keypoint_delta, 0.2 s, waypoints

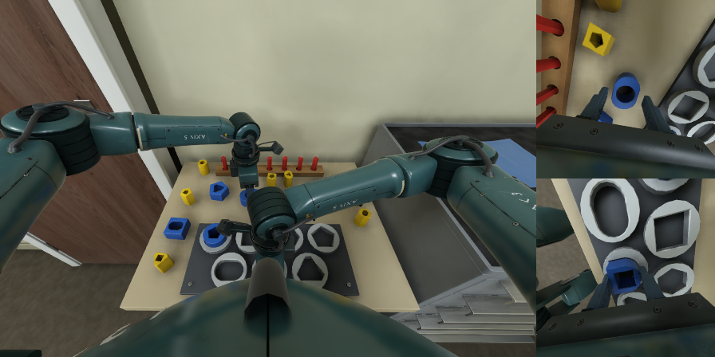R 4 457 171, 1 100 0, 1 0 100, 46. L -54 453 390, 1 100 0, 14 0 -99, 60. Base. Head 0 46. Camera 504, 0 72 70, 100 0 0

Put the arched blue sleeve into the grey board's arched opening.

R500505500500500510500500490 B500500500
